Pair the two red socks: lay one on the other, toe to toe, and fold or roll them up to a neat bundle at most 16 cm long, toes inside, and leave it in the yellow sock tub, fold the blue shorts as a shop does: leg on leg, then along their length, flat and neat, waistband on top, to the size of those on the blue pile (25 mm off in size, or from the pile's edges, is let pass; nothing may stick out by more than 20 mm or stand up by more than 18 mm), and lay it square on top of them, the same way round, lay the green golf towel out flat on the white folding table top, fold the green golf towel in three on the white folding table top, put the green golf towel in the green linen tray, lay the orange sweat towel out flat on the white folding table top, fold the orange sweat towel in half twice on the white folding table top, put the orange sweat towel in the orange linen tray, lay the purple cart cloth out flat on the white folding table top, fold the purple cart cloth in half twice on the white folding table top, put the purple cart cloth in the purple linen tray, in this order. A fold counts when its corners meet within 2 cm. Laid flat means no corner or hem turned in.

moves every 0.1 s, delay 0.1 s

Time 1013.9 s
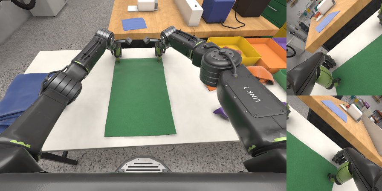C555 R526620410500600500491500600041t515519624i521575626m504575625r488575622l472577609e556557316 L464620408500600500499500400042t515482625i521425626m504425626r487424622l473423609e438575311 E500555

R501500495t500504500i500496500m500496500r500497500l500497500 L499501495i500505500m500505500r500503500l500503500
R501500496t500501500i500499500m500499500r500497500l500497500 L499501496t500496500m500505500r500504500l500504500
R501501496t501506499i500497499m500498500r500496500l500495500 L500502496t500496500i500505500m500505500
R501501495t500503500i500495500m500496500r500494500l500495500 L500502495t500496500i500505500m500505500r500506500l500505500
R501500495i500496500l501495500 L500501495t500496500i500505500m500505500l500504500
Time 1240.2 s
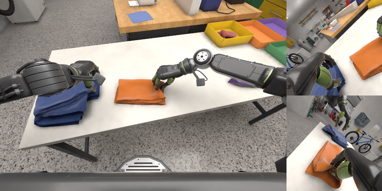C555 R521613344472596500404472503004t513535625i521554626m503554627r487549623l473549609e611561295 L454590332500598520499520402046t515483624i521423626m504423625r487422621l473421610e380560278 E500555

hold
R500501500
R501503500
R501506499500500499500
R501508499
R501508499500500499500
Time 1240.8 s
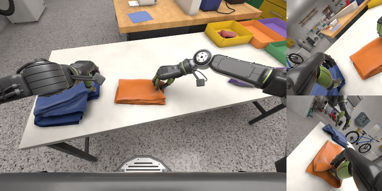C555 R521614344472596500404472503004t513535625i521554626m503554627r487549623l473549609e611561295 L454590332500598520499520402046t515483624i521423626m504423625r487422621l473421610e380560278 E500555

R501507499501501499500
R501505499501501499500
R501503499500500499500m501495497
R501501500
hold
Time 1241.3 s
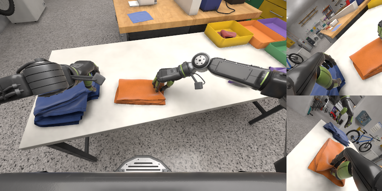C555 R522618344474596501404474503004t513535625i521554626m503554626r487549623l473549609e611563295 L454590332500598520499520402046t515483624i521423626m504423625r487422621l473421610e380560278 E500555

hold
R502500499500500497500i499490497
R503500499500500495500t502510497i499494498m500497498r500501499l499503501
R504500499500500494500t502502499i499502499m500504499r500510501l499509501e498488505
R505501499500500493500t502499500i500505499m500505499r500509499l499511501
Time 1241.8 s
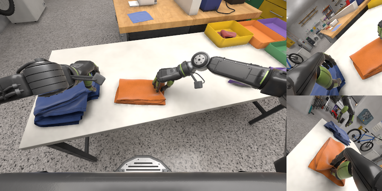C555 R522618344477597501403477503004t513535625i521554627m504554626r487549623l473549609e610561296 L454590332500598520499520402046t515483624i521423626m504423625r487422621l473421610e380560278 E500555

R506500499500500493500t502489500i500512499m501513499r500517500l500518500
R507500499500500495500t502494500i500507499m501507500r501510498l500506499
R507501499500500497500t501483499i499518498m501517499r501511499l501513500
R507500499t500496500i500510499m500509500r500505500l501505500
R506500499500500501500t500490500i499516498m500516499r500511500l500512500
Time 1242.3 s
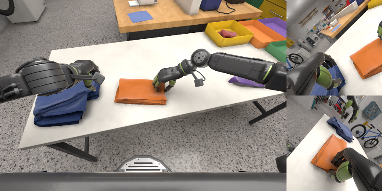C555 R526618344487599501401487503026t515527624i521567625m504567625r488566621l472565609e610556297 L454589332500598520499520402046t515483624i521423626m504423625r487422621l473421610e380560278 E500555

R504501499500500504500i500511498m500512499l500508499
R502501499500500505500t500496500i500509499r500506500
R501500499500500504500i500504500m500505500
Ri500496502m500501501
Ri500493502m500498501
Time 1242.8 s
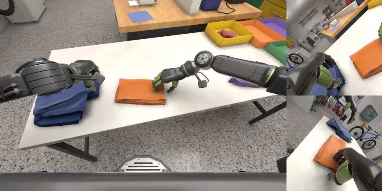C555 R528619344482598501402482503051t515518624i521584623m504584623r488576621l472578609e612559295 L454589332500598520499520402046t515483624i521423626m504423625r487422621l473421610e380560278 E500555

Ri500493502m500496501
Ri500495501m500496501
R500500499i500496500m500495501
hold
R500501499i501497500m500496501
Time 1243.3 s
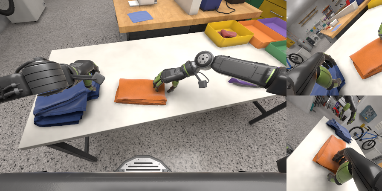C555 R528619344481598501402481503046t515518624i521577626m504580625r488576621l472578609e612559294 L454589332500598520499520402046t515483624i521423626m504423625r487422621l473421610e380560278 E500555

R500502499m499496500
hold
R500502499i500499500
R501502499500500500500m500497500
hold
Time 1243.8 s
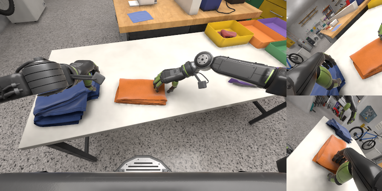C555 R527619344481598501402481503043t515518624i521575626m504577626r488576621l472578609e612560295 L454589332500598520499520402046t515483624i521423626m504423625r487422621l473421610e380560278 E500555

R501501499
Rm500497499
Ri500501500r500501500
Rt500503500i500498500m500495499r500498500l500497500
R500502499500500501500t500504500i500497500m500498500r500493500l500493500
R499503499500500502500t500502500m500497500r500498500l500497500
R499503499500500503500t500501500i500499500m500499500r500494500l500495500
R498503499500500504500t500506499i500497499m500498499l500497500
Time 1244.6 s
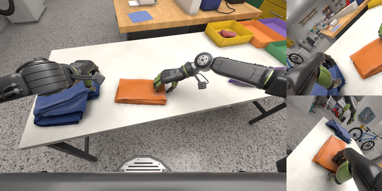C555 R527619344479598501402479503038t515520624i521573626m504574625r488572622l472573609e612561294 L454589332500598520499520402046t515483624i521423626m504423625r487422621l473421610e380560278 E500555

R498503499500500504500t500511498i500495499m500497499
R498503499500500504500t500510499l500498500
R498502499500500504500t500507499i500495500r500498500l500498500
R498501499500500505500t501506499i500495499m500498500r500497500l500497500
R498502499500500505500t501506499i500495500m500497501r500497500
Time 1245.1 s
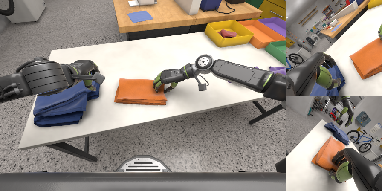C555 R525620344472596501404472503026t515529623i521569625m504570624r488568621l472570609e612564293 L454589332500598520499520402046t515483624i521423626m504423625r487422621l473421610e380560278 E500555

R498502499500501504500i500496499r500497500l501497500
R498502499500501504500t500504499i500496499m500498500
R499502499500500504500t500505499i500495499m500497500r500497500l500497500
R499502499500500504500
R499503499500500505500
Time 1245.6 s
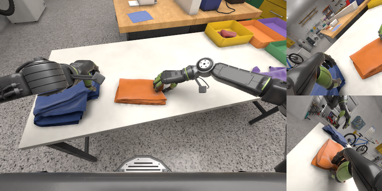C555 R524620344463593502407463503018t515533623i521565624m504566624r488564621l473566609e613568291 L454589332500598520499520402046t515483624i521423626m504423625r487422621l473421610e380560278 E500555

R498503499500500505500t501505499m500498500r500498500l500498500
R498503499500500504500t501505499i499496500
R498502499500500504500r500498500
R498503499500500504500t501505499i499495499m500498500l500499500
R498503499500500505500i500495499m500497500r500498500l500498500
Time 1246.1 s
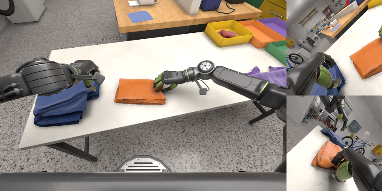C555 R523620344456590502410456503014t515535622i521564625m504565625r488562621l472563609e613572290 L454589332500598520499520402046t515483624i521423626m504423625r487422621l473421610e380560278 E500555

R497503499500500504500t501505499
R498503499500500503500i500495498r500498500
Ri500494498r500498500
Rm500498499l500499500
Rt501504499i500495499
